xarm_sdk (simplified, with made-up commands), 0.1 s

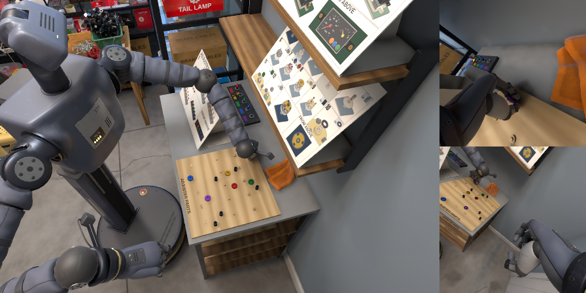R 441 -300 352, 0 0 -100, 76 64 0, 11, tips 17 28 107, 17 66 108, 6 43 74, -10 40 66, -21 39 60. L 576 307 28, 0 0 -100, -1 -100 0, 5, tips 15 -35 124, 24 -54 125, 6 -56 125, -10 -40 61, -21 -40 55. Base. Camera 662 -400 1082, -19 55 -81, 95 31 -1
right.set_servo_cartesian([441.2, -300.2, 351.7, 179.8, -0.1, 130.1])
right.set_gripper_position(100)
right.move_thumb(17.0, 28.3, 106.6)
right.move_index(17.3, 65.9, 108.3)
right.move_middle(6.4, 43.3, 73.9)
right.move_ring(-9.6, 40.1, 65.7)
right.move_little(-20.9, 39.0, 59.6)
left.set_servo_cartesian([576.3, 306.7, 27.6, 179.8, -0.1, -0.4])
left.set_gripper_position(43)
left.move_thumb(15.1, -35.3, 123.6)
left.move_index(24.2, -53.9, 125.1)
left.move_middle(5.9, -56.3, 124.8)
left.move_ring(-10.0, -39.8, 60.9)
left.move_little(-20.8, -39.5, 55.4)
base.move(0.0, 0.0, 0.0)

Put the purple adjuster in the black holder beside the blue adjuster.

right.set_servo_cartesian([441.2, -300.3, 351.7, 179.8, -0.1, 130.1])
right.set_gripper_position(103)
right.move_thumb(17.0, 28.4, 106.6)
right.move_index(17.1, 65.8, 108.2)
right.move_middle(6.4, 43.4, 73.1)
right.move_ring(-9.6, 40.0, 65.7)
right.move_little(-21.3, 39.1, 58.9)
left.set_servo_cartesian([576.4, 306.7, 29.5, 179.8, -0.1, -0.4])
left.set_gripper_position(0)
left.move_thumb(16.1, -44.3, 120.6)
left.move_index(22.2, -47.9, 123.1)
left.move_middle(5.9, -51.3, 122.8)
left.move_ring(-9.9, -40.8, 57.9)
left.move_little(-20.8, -39.5, 53.4)
base.move(0.1, 0.0, 0.0)
